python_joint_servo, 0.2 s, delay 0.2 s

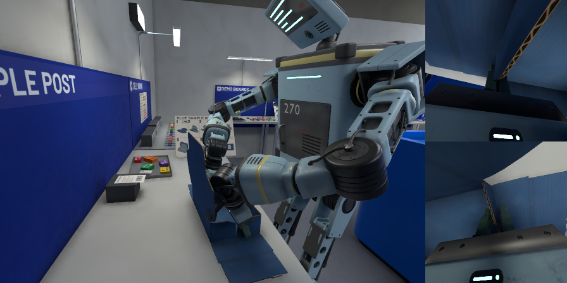R joints 69 28 -98 95 51 -70 78, 422 -109 26, 20 0 -98, -1 -100 0, 21. L joints 65 26 -90 80 82 -85 53, 363 142 18, -38 1 -93, -2 -100 0, 2. Torso joints 519. Base. Camera 658 644 460, -31 -92 -25, -95 32 3
right.servo_j([1.211, 0.480, -1.713, 1.664, 0.884, -1.222, 1.368])
right.gripper.move(0.021)
left.servo_j([1.139, 0.458, -1.566, 1.401, 1.433, -1.485, 0.927])
left.gripper.move(0.002)
torso.move(0.519)
base.move(0.000, 0.000, 0.000)

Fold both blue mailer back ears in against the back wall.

right.servo_j([1.275, 0.495, -1.698, 1.715, 0.966, -1.273, 1.361])
right.gripper.move(0.030)
left.servo_j([1.133, 0.447, -1.567, 1.370, 1.445, -1.489, 0.905])
left.gripper.move(0.000)
